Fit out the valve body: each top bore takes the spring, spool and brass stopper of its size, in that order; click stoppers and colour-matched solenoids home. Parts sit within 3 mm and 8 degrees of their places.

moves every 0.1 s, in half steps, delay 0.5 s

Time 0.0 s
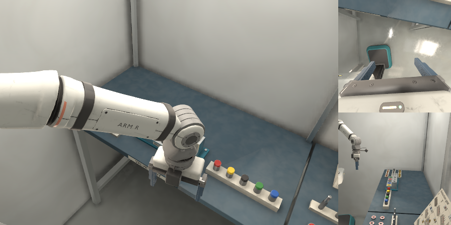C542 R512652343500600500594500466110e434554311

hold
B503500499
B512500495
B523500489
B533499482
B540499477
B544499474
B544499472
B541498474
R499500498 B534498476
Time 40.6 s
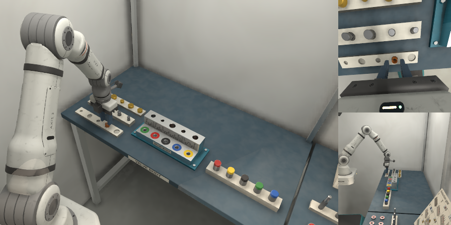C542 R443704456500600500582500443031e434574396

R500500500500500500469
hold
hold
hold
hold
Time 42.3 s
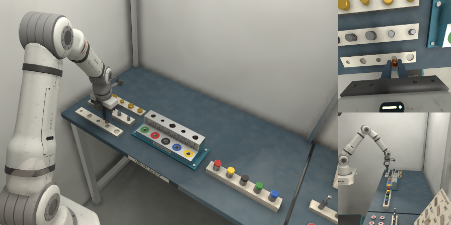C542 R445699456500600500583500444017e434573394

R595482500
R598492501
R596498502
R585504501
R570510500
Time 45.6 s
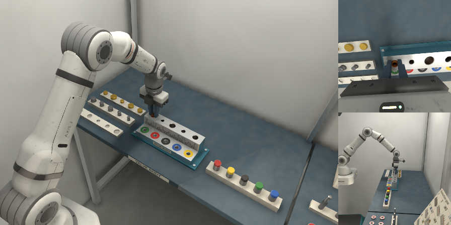C542 R494692457500600500582500443018e457577392

R499486498
R496472501
R476466510
R452470521500500500507
R428480533
R413490539
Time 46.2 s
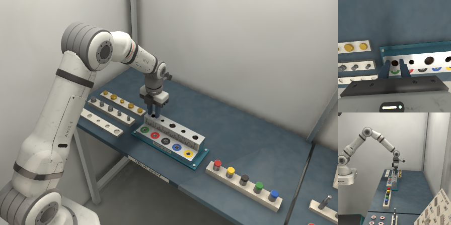C542 R494692457500600500582500443027e457577392

R406498543
R406504543
R406512543
R408518543
R410526542
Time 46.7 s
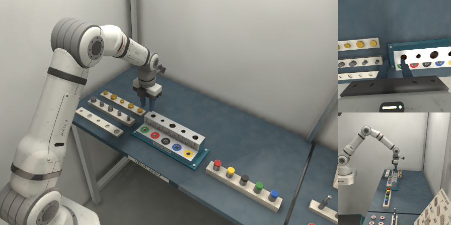C542 R485685461500600500582500443034e451574391

R415534539
R430546531
R448550524
R471544514
R487532505
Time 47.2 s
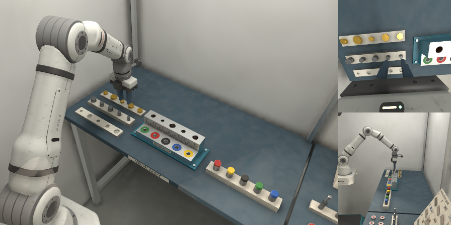C542 R460687473500600500582500443034e440576398

R496516501
hold
hold
hold
hold
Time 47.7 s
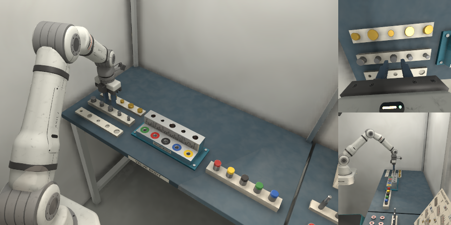C542 R444698480500600500582500443034e434583406

R500512500
R500524500
R500526500
R500518500
R499510498
hold
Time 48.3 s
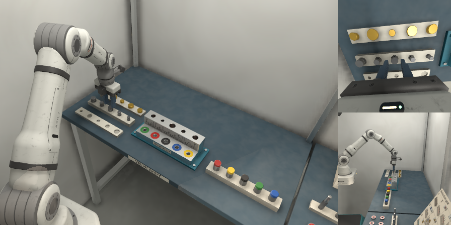C542 R443700480500600500582500443034e434584407

hold
R500498500500500500466
hold
hold
hold
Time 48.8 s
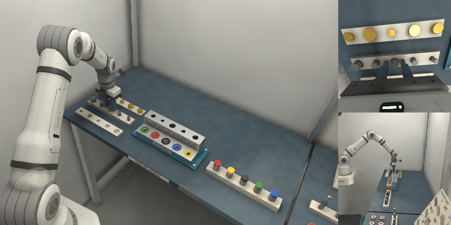C542 R443705480500600500582500443034e434587409

hold
hold
hold
hold
R500474500
R503448497
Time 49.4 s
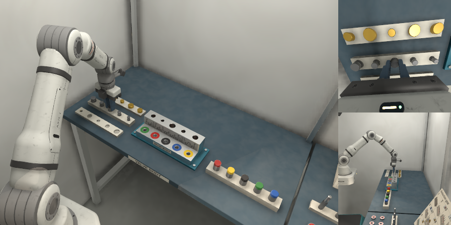C542 R443705480500600500582500443021e434587409

R521430486
R545430474
R567440464
R581454454
R588468448
R592474447
R592480449
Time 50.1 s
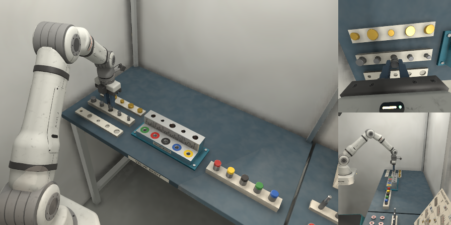C542 R445696479500600500583500444021e434582405

R592484449
R592486447
R592488447
R592490447
R592494447
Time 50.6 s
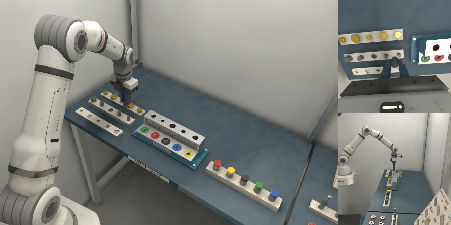C542 R466685467500600500582501443021e443574394

R592494447
R592496447
R592498447
R594500447
R594502449
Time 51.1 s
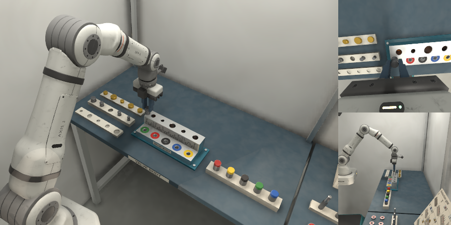C542 R490682454499600500582501443021e453571386

R590504450
R581508454
R568510459
R548512471
R530512482
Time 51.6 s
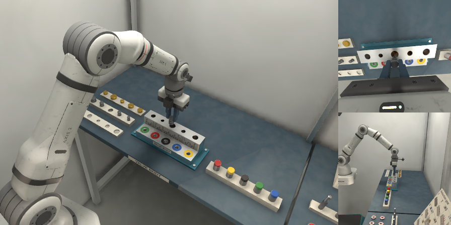C542 R515681439499600500582501443021e464572380

R513508495
R504502499
hold
hold
R499500498
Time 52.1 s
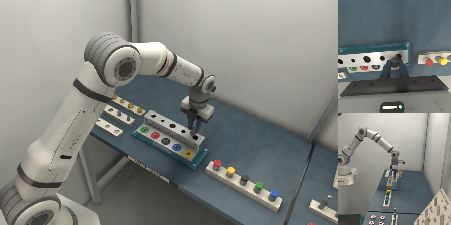C542 R534684428499600500582501443021e474576376

R499502498
R500506500
R500508500
R500510500
R499510498
R499510498
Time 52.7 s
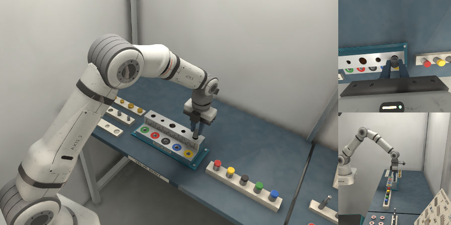C542 R536685427500600500582500443021e476577376

R500510500
R500510500
R500510500
R500510500
R500510500
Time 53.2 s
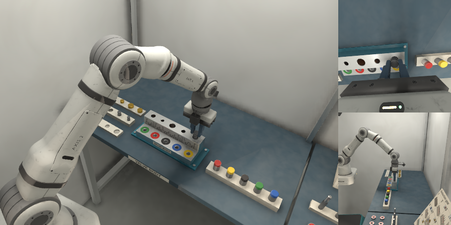C542 R536687427500600500582500443021e476578377

R500510500
hold
hold
hold
hold
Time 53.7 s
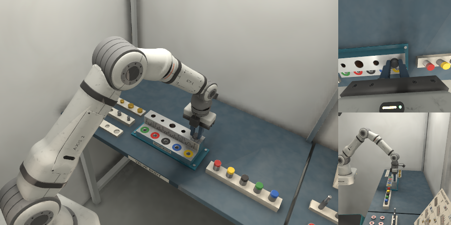C542 R536690427500600500582500443021e477579378

R500500500500500500510
hold
hold
hold
hold
hold
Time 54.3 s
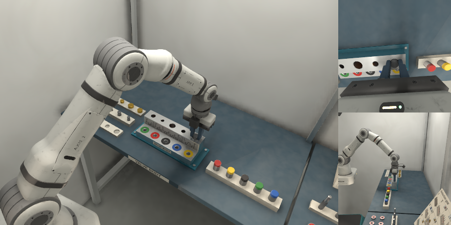C542 R536691427500600500582500443021e478579378

R499486498
R496474501
R474470513
R449474528500500500497
R426480540
R413488548
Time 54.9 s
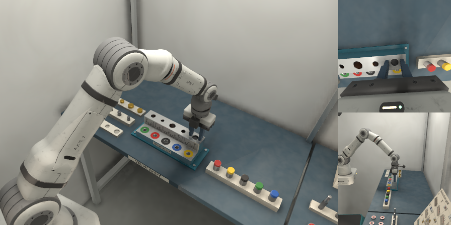C542 R536691427500600500582500443031e478579378

R408494551
R406498551
R406498551
R406500551
R408504551
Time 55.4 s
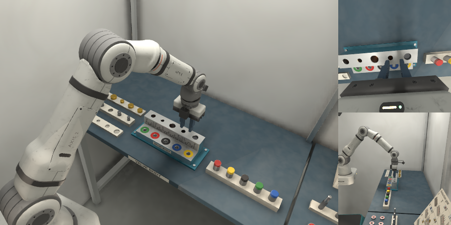C542 R524685434500600500582500443028e471575378

R408506551
R406508551
R406512551
R408516551
R410518550
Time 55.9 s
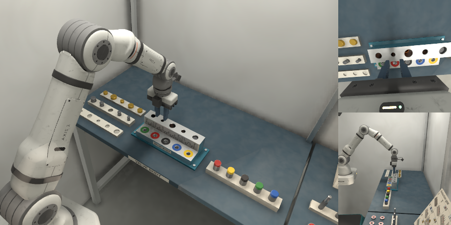C542 R500685447500600500582500443028e459572383

R410524550
R413530548
R426538540
R442540532
R464538520
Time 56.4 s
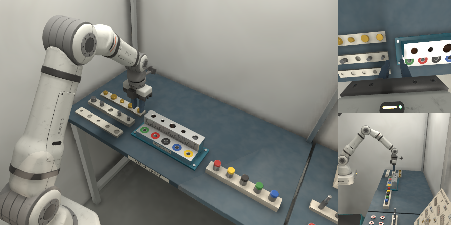C542 R475688461500600500582500443028e448573391

R484532508
R495518503
hold
hold
hold
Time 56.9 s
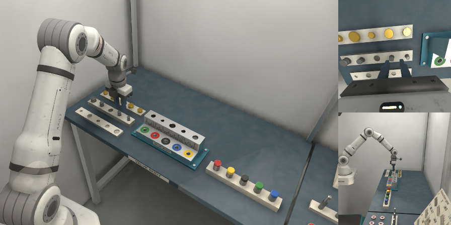C542 R456697472500600500582500443028e440579401

R499510498
R499522498
R499524498
R500518500
hold
hold
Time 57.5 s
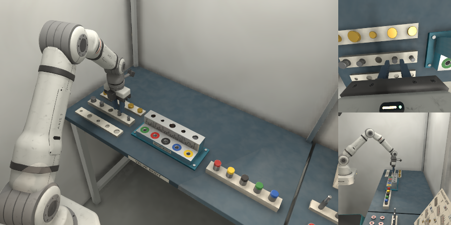C542 R455700473500600500582500443028e439581403

R500500500500500500472
hold
hold
hold
hold
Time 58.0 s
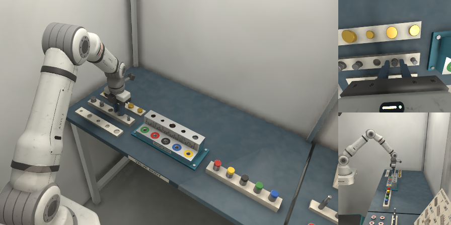C542 R455705473500600500582500443028e440583405

hold
hold
hold
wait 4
R500474500
R503448497
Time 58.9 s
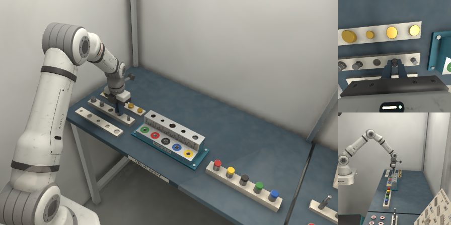C542 R455705473500600500582500443015e440583405

R518428489
R538426480
R560436468
R576450457
R583462455
R587470454
R589478454
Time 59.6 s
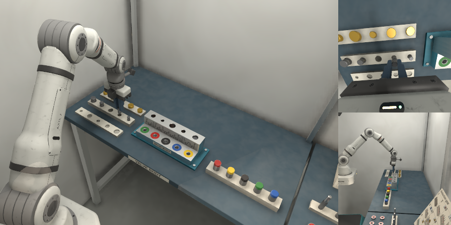C542 R456696472500600500582500443015e440579401

R589484452
R589488452
R589490452
R591494451
R591496451
